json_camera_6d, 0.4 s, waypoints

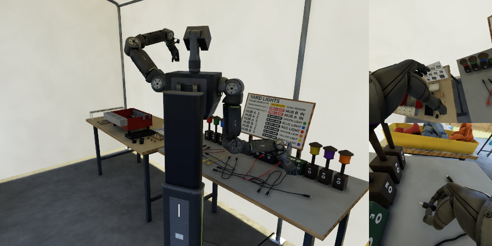R 646 300 1470, 39 74 54, 25 48 -84, 3, tips 14 27 90, 16 47 91, 6 38 53, -9 36 47, -18 35 43. L -66 -454 1800, 0 96 28, -38 26 -89, 81, tips 13 10 103, 18 -89 104, 3 -90 105, -11 -90 102, -24 -88 86. Base. Camera 1570, 0 -96 -28
{"right": {"position": [0.646, 0.300, 1.470], "rotation": [0.883, -0.469, 0.001, 0.254, 0.476, -0.842], "gripper": 0.003, "thumb": [0.014, 0.027, 0.090], "index": [0.016, 0.047, 0.091], "middle": [0.006, 0.038, 0.053], "ring": [-0.009, 0.036, 0.047], "little": [-0.018, 0.035, 0.043]}, "left": {"position": [-0.066, -0.454, 1.800], "rotation": [0.925, 0.105, -0.365, -0.380, 0.258, -0.888], "gripper": 0.081, "thumb": [0.013, 0.010, 0.103], "index": [0.018, -0.089, 0.104], "middle": [0.003, -0.090, 0.105], "ring": [-0.011, -0.090, 0.102], "little": [-0.024, -0.088, 0.086]}, "base": [0.000, 0.000, 0.000]}

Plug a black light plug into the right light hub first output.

{"right": {"position": [0.614, 0.283, 1.540], "rotation": [0.839, -0.487, 0.241, 0.519, 0.590, -0.619], "gripper": 0.000, "thumb": [0.015, 0.037, 0.085], "index": [0.018, 0.037, 0.086], "middle": [0.006, 0.038, 0.053], "ring": [-0.009, 0.035, 0.047], "little": [-0.018, 0.035, 0.043]}, "left": {"position": [-0.066, -0.454, 1.800], "rotation": [0.925, 0.105, -0.365, -0.380, 0.260, -0.888], "gripper": 0.081, "thumb": [0.013, 0.010, 0.103], "index": [0.018, -0.089, 0.104], "middle": [0.003, -0.090, 0.105], "ring": [-0.011, -0.090, 0.102], "little": [-0.024, -0.088, 0.086]}, "base": [0.000, 0.000, 0.000]}
